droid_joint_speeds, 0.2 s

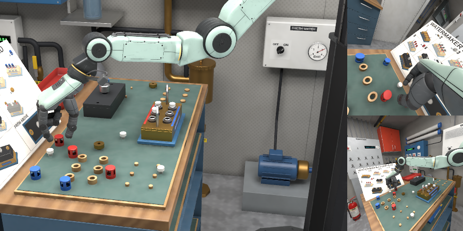R joints -11 39 58 3 -60 -5, 812 164 70, 0 0 -100, 97 25 0, 17, tips 19 31 149, 20 81 150, 8 52 90, -13 48 79. Torso joints 761. Base. Camera 672 1443 720, -12 -90 -43, -99 13 1

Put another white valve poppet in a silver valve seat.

[0.00, 0.46, -1.01, 0.12, 0.51, -0.19, 0.85, 0.000, 0.000, 0.000, 0.000, 0.000, 0.000, 0.000, 0.000, 0.000, 0.000, 0.000, 0.000, 0.000, 0.000, 0.000, 0.00]
